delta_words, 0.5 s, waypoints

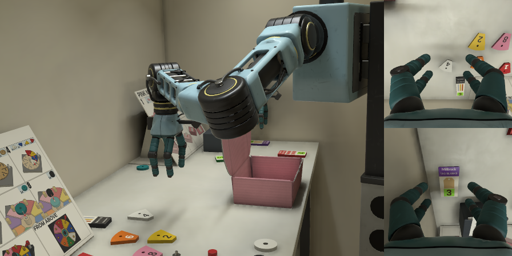R 260 377 1909, 0 100 0, -32 0 -95, 71, tips 19 -44 131, 19 44 131, -19 43 131, -19 -44 131. L -70 321 1127, 0 100 0, -31 0 -95, 63, tips 19 40 131, 19 -40 131, -19 -40 131, -19 40 131. Base. Camera 1263, -1 20 98, 100 4 0

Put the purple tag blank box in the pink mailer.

R left 8 down 75 near 2 tipaway 0 open 1i500500500m500500500r500500500 L right 0 open 1t500500500i500500500m500500500 B500500500
